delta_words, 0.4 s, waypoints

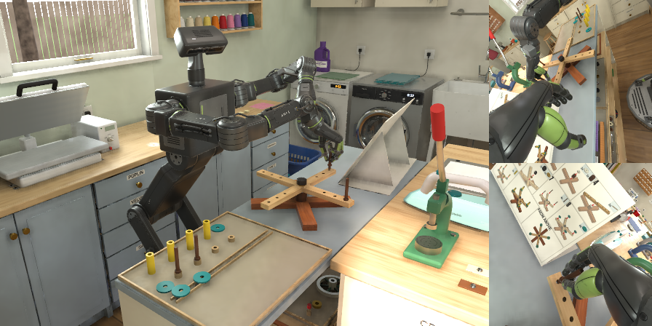R 295 538 1416, 0 100 1, 100 0 -3, 2, tips 16 38 124, 24 56 125, 6 53 125, -10 42 60, -22 41 55. L 221 458 1672, -1 100 0, 12 0 99, 72, tips 15 -3 124, 21 -90 125, 4 -90 126, -12 -91 121, -28 -93 108. Base. Camera 663, -1 36 93, 100 2 0

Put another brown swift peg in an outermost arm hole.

R left 1 down 4 near 1 tipaway 1 tipright 1 close 2t500504499i499498499m500498499r500500500l500500500 L right 0 tipaway 0 close 1t500500501i500500500m500500500r500500500l500500500 B500500500
